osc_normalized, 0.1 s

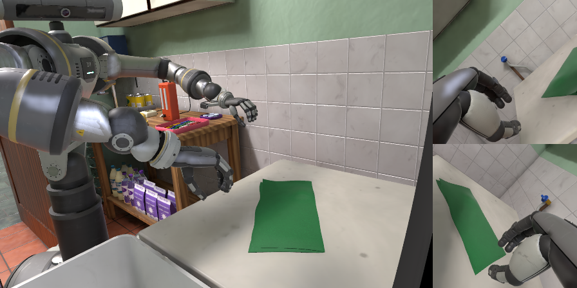R 518 -400 992, 24 11 -96, 88 39 27, 27, tips 12 19 104, 18 59 106, 4 59 105, -11 59 102, -23 61 91. L 629 111 1001, 37 -42 -83, -56 61 -56, 27, tips 12 -20 104, 18 -59 105, 3 -59 105, -10 -59 102, -23 -61 92. Camera 551 -937 1239, -3 96 -28, 100 1 -9

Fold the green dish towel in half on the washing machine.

done
